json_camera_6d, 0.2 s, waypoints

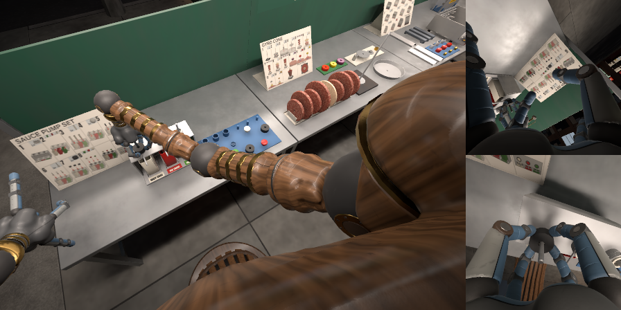R -438 -36 937, -1 52 85, 100 -5 4, 45, tips 0 -35 179, 30 -1 179, -1 30 178, -35 -3 180. L -639 190 688, -38 -22 90, -86 43 -26, 57, tips 0 39 179, 146 0 158, 0 -38 179, -145 0 158. Base. Camera 1772, 0 -52 -86
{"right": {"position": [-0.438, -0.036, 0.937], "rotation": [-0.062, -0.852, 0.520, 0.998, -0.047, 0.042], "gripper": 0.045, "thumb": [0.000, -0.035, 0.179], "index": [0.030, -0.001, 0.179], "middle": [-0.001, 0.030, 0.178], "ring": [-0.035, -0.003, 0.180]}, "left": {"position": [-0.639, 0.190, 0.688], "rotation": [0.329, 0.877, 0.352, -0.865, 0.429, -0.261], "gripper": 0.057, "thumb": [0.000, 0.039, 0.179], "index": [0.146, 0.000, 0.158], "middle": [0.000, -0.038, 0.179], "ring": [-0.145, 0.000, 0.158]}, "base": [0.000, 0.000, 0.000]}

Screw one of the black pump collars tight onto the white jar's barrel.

{"right": {"position": [-0.437, -0.035, 0.936], "rotation": [0.015, -0.855, 0.518, 1.000, 0.016, -0.002], "gripper": 0.043, "thumb": [0.000, -0.036, 0.179], "index": [0.031, -0.001, 0.179], "middle": [0.000, 0.030, 0.178], "ring": [-0.035, -0.002, 0.180]}, "left": {"position": [-0.639, 0.190, 0.688], "rotation": [0.328, 0.876, 0.352, -0.865, 0.429, -0.261], "gripper": 0.058, "thumb": [0.000, 0.039, 0.179], "index": [0.146, 0.000, 0.158], "middle": [0.000, -0.039, 0.179], "ring": [-0.146, 0.000, 0.158]}, "base": [0.000, 0.000, 0.001]}
